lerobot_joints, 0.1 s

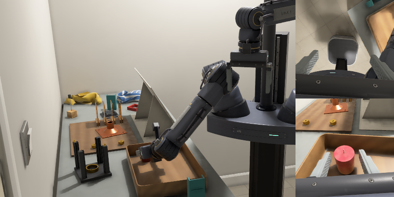R joints -21 85 -59 80 -11 70 -49, 397 -406 46, -61 -67 -42, -74 67 0, 59. L joints -37 32 0 75 -16 86 39, 446 3 354, 0 0 -100, 0 -100 0, 110. Torso joints 592. Base. Camera 1642 215 700, -86 -41 -30, -42 91 -6
{"right_j1.pos": -20.9, "right_j2.pos": 85.2, "right_j3.pos": -59.4, "right_j4.pos": 80.3, "right_j5.pos": -10.9, "right_j6.pos": 70.4, "right_j7.pos": -48.7, "right_grip.pos": 53, "left_j1.pos": -36.8, "left_j2.pos": 31.7, "left_j3.pos": -0.3, "left_j4.pos": 74.7, "left_j5.pos": -15.9, "left_j6.pos": 86.1, "left_j7.pos": 39.3, "left_grip.pos": 100, "t1.pos": 592.4, "forward.pos": 0.0, "left.pos": 0.0, "turn_left.pos": 0.0}

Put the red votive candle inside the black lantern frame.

{"right_j1.pos": -21.1, "right_j2.pos": 71.8, "right_j3.pos": -57.0, "right_j4.pos": 89.8, "right_j5.pos": -8.2, "right_j6.pos": 57.5, "right_j7.pos": -53.3, "right_grip.pos": 53, "left_j1.pos": -36.8, "left_j2.pos": 31.7, "left_j3.pos": -0.3, "left_j4.pos": 74.7, "left_j5.pos": -15.9, "left_j6.pos": 86.1, "left_j7.pos": 39.4, "left_grip.pos": 100, "t1.pos": 592.4, "forward.pos": 0.1, "left.pos": 0.1, "turn_left.pos": 0.0}
